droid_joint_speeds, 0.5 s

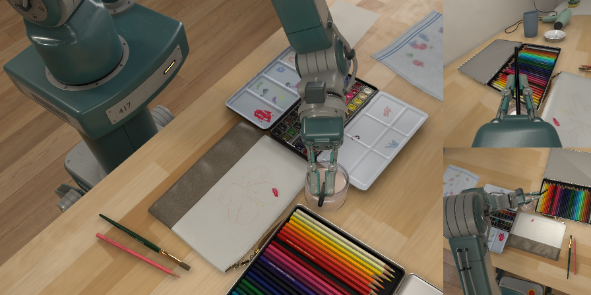R joints -20 46 113 -95 72 -15, 543 -11 108, 49 -83 -26, -87 -49 -10, 6. Camera 662 -284 628, -43 39 -81, 79 61 -13

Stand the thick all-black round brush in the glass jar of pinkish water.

[0.00, 0.00, 0.01, 0.00, 0.00, 0.00, 0.60]
